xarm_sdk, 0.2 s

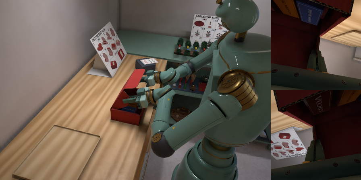R 520 -103 939, 93 -5 -37, 7 100 4, 2. L 515 104 940, 92 7 -38, -9 100 -4, 2. Base. Camera 244 927 1597, 22 -80 -56, -95 -30 5
right.set_servo_cartesian([520.1, -103.2, 938.9, 173.2, 68.2, 169.6])
right.set_gripper_position(18)
left.set_servo_cartesian([514.7, 103.6, 940.4, -174.0, 67.5, -169.2])
left.set_gripper_position(19)
base.move(0.0, 0.0, 0.0)

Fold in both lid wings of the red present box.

right.set_servo_cartesian([510.4, -105.5, 924.8, 170.0, 76.7, 167.1])
right.set_gripper_position(2)
left.set_servo_cartesian([504.2, 106.4, 924.2, -168.9, 75.9, -165.0])
left.set_gripper_position(1)
base.move(0.0, 0.1, 0.0)
